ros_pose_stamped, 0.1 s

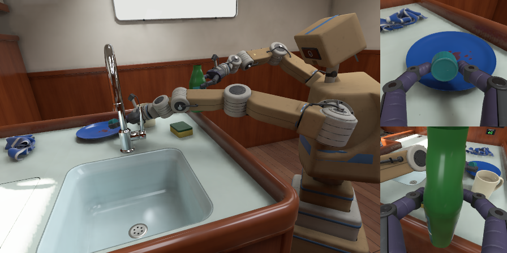R 544 125 177, 38 89 -27, 92 -39 0, 44, tips 0 -30 145, 0 30 146. L 807 377 55, 92 21 -32, 23 -97 0, 33, tips 0 26 146, 0 -24 146. Camera 129 971 353, 45 -82 -36, -88 -46 -5
right_pose: {position: {x: 0.5436, y: 0.1246, z: 0.1766}, orientation: {x: -0.664, y: -0.438, z: -0.504, w: 0.335}}
right_gripper: {position: 0.0437}
right_thumb: {thumb_x: 0.0000, thumb_y: -0.0303, thumb_z: 0.1454}
right_index: {index_x: 0.0000, index_y: 0.0301, index_z: 0.1456}
left_pose: {position: {x: 0.8069, y: 0.3765, z: 0.0547}, orientation: {x: -0.808, y: -0.093, z: -0.577, w: 0.066}}
left_gripper: {position: 0.0333}
left_thumb: {thumb_x: 0.0000, thumb_y: 0.0264, thumb_z: 0.1461}
left_index: {index_x: 0.0000, index_y: -0.0236, index_z: 0.1459}

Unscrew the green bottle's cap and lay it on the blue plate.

right_pose: {position: {x: 0.5433, y: 0.1243, z: 0.1770}, orientation: {x: -0.664, y: -0.438, z: -0.505, w: 0.335}}
right_gripper: {position: 0.0287}
right_thumb: {thumb_x: 0.0000, thumb_y: 0.0012, thumb_z: 0.1341}
right_index: {index_x: 0.0000, index_y: -0.0157, index_z: 0.1217}
left_pose: {position: {x: 0.8193, y: 0.3801, z: 0.0392}, orientation: {x: -0.801, y: -0.096, z: -0.587, w: 0.071}}
left_gripper: {position: 0.0181}
left_thumb: {thumb_x: 0.0000, thumb_y: 0.0177, thumb_z: 0.1439}
left_index: {index_x: 0.0000, index_y: -0.0110, index_z: 0.1423}
